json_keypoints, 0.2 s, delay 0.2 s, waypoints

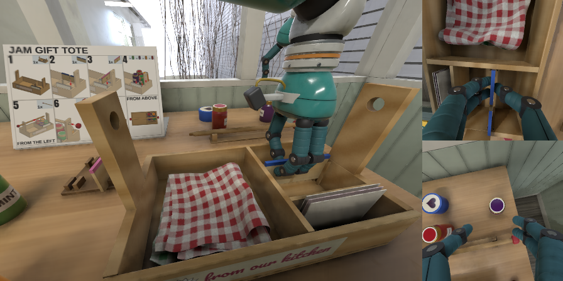R 659 -321 182, 37 -5 -93, -14 -99 -1, 69, tips 0 -44 145, 12 42 147, -12 43 147. L 365 -172 68, -8 1 -100, 100 2 -8, 0, tips 0 9 145, 12 -7 147, -12 -8 146. Base. Head -10 30. Camera 197 -16 227, 85 -15 -50, -17 -99 0
{"right": {"points": [614.6, -315.5, 293.1, 665.6, -277.1, 182.2, 653.1, -365.2, 181.6], "thumb": [0.0, -43.8, 145.5], "index": [11.5, 42.3, 147.0], "middle": [-11.5, 42.5, 146.9]}, "left": {"points": [374.4, -173.1, 187.5, 375.1, -172.2, 67.1, 355.1, -172.6, 68.7], "thumb": [0.0, 8.7, 144.7], "index": [11.5, -7.1, 146.6], "middle": [-11.5, -7.5, 146.1]}, "base": [0.0, 0.0, 0.000], "head": [-0.173, 0.522]}

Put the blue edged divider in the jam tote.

{"right": {"points": [615.6, -315.2, 294.2, 665.0, -276.5, 182.6, 653.1, -364.7, 182.2], "thumb": [0.0, -43.6, 145.5], "middle": [-11.5, 42.9, 146.9]}, "left": {"points": [375.1, -173.4, 176.1, 375.9, -172.4, 55.7, 355.9, -172.8, 57.2], "thumb": [0.0, -12.8, 132.1], "index": [11.5, 11.3, 137.7], "middle": [-11.5, 10.5, 137.1]}, "base": [0.0, 0.1, 0.000], "head": [-0.175, 0.522]}
